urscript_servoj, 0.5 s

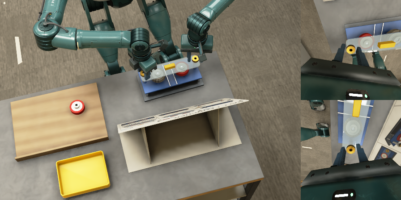R joints 99 30 -97 98 -83 86 144, 457 -94 117, 0 0 -100, 97 24 0, 34. L joints 93 30 -89 94 -87 92 -143, 478 105 116, 0 0 -100, -45 -89 0, 35. Torso joints 304. Base. Camera 1282 -344 1533, -44 14 -88, 38 92 -4
servoj([1.7303, 0.5155, -1.6929, 1.7174, -1.4431, 1.5064, 2.5134]) # right
rq_move(177) # right
servoj([1.6232, 0.5199, -1.5617, 1.6323, -1.5186, 1.6037, -2.4983]) # left
rq_move(175) # left
set_torso([0.304])
set_base([0.000, 0.000, 0.0000])

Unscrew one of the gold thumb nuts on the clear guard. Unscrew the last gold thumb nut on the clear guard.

servoj([1.7338, 0.5141, -1.7006, 1.7150, -1.4381, 1.5007, 2.7989]) # right
rq_move(207) # right
servoj([1.6217, 0.5195, -1.5614, 1.6322, -1.5209, 1.6034, -2.7820]) # left
rq_move(207) # left
set_torso([0.305])
